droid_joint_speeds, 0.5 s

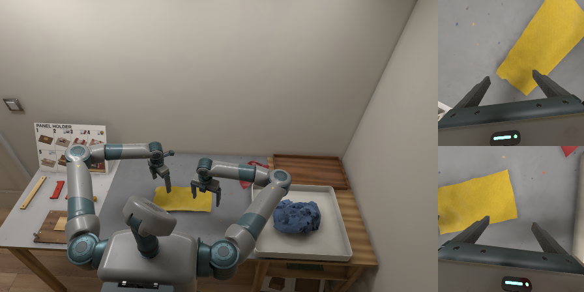R joints 88 37 -89 121 -92 91 -77, 505 -141 99, 0 0 -100, -33 -94 0, 120. L joints 99 28 -106 100 -84 77 28, 602 114 91, -1 0 -100, -68 -73 0, 120. Torso joints 654. Base. Camera -354 -232 1349, 71 2 -70, 5 -100 2

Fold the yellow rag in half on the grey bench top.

[-0.04, -0.24, -0.02, -0.06, -0.06, -0.01, -0.13, 0.06, -0.04, -0.19, -0.01, -0.19, 0.00, -0.04, 0.66, 0.06, 0.000, 0.000, 0.000, 0.000]
